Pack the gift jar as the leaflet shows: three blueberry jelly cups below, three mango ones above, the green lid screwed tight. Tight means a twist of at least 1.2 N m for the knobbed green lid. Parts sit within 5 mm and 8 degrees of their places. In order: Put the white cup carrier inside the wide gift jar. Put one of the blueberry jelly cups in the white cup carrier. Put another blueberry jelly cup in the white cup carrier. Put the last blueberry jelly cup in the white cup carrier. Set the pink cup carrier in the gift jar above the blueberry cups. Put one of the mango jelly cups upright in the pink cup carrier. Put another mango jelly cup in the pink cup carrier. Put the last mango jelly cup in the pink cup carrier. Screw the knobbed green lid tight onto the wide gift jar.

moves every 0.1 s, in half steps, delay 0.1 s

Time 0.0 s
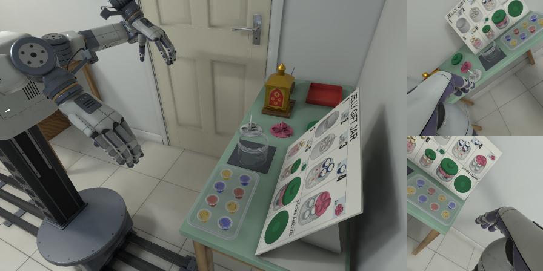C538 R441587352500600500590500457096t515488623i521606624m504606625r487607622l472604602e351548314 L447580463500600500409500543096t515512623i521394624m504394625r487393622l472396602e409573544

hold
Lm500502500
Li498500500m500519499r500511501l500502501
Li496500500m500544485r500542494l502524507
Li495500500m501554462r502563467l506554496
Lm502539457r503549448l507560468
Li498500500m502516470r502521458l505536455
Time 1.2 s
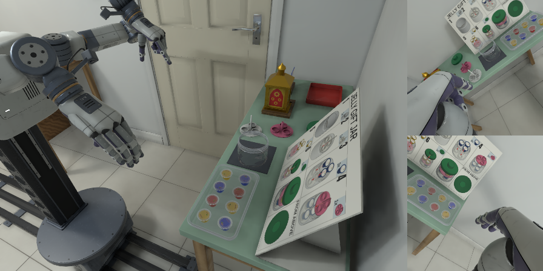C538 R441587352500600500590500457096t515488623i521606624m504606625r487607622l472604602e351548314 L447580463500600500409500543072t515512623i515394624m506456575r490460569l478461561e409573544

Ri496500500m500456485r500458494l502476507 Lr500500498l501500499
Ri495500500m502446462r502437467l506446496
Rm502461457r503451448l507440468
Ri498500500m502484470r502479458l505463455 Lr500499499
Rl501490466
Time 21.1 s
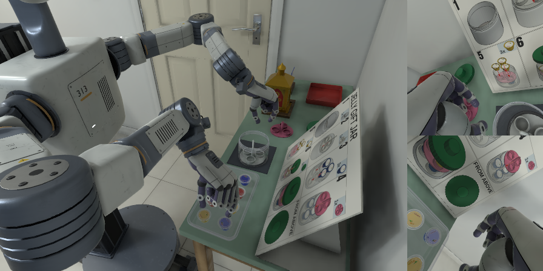C538 R494622335483592464590500457031t515515624i515578625m506544575r490540566l479540560e452554289 L538618417503600501400503500013t515473624i515434625m507456574r490460566l479461560e488564498

R510520508 L527498529499534502500
R510518508 L527498529499532502500
R510516508 L525500528498532504500
R509516510 L523502527499532502500
R509518510 L523502527500534500500
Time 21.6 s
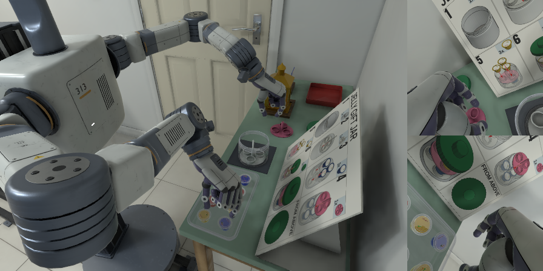C538 R497627337483592464590500457031t515515624i515578625m506544575r490540566l479540560e455556291 L545617423501600500404501528013t515473624i515434625m507456574r490460566l479461560e482566506

R507518509 L523502527500534500500
R506518507 L523504529500534500500
R506518507 L521504526500532500500
R506520507 L521504528500532500500
R505520504497498501500 L521504526500534500500
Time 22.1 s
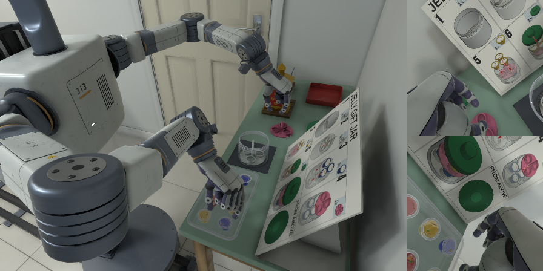C538 R498631339483592464590500457031t515515624i515578625m506544575r490540566l479540560e457559294 L550618430500600500416500554013t515473624i515434625m507456574r490460566l479461560e479567510

R504522502e506504507 L521506526500534500500e496502505
R504522502500500500500 L520506526500534500500
R504520502 L521504526500532500500
R502520501 L521504526500534500500
R500520500 L521506526500534500500
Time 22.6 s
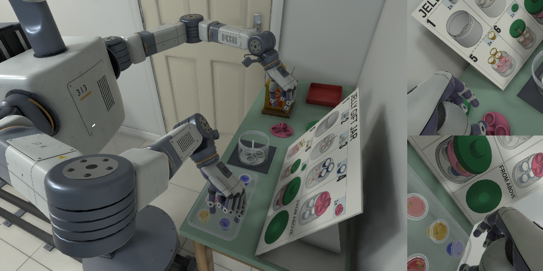C538 R499636340483591463590500457031t515515624i515578625m506544575r490540566l479540560e459561295 L555619437500600500434500575013t515473624i515434625m507456574r490460566l479461560e480569510

R498522499 L521506526498534499500
R498520499 L519508527500532500500
R500518500 L517506527501530498500
R500514500 L514504519501524498500
R500512500 L512500514500518500500
